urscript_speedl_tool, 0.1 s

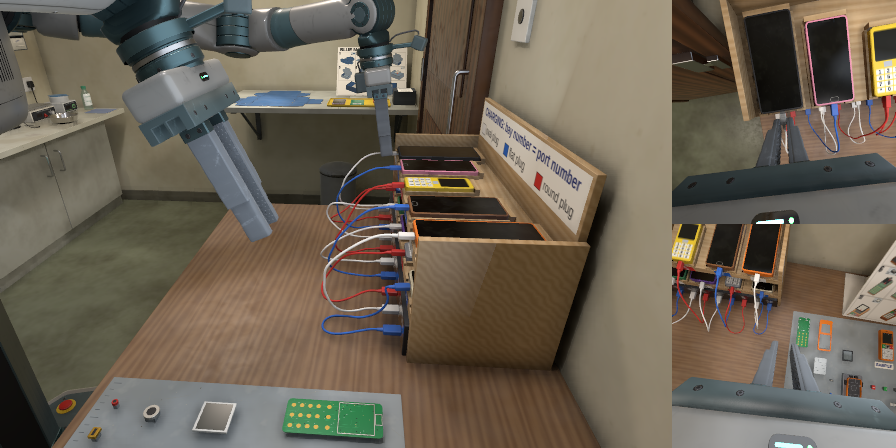R -82 195 396, 41 91 -3, -8 0 -100, 23. L 105 244 838, 16 99 -1, -9 0 -100, 11. Camera 416, 0 45 89, 100 0 0

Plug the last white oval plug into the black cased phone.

speedl(in_tool([0.000, 0.000, 0.000, 0.00, 0.00, 0.00]), a=5) # right
rq_move(209) # right
speedl(in_tool([0.005, 0.000, 0.002, 0.00, 0.00, 0.00]), a=5) # left
rq_move(255) # left
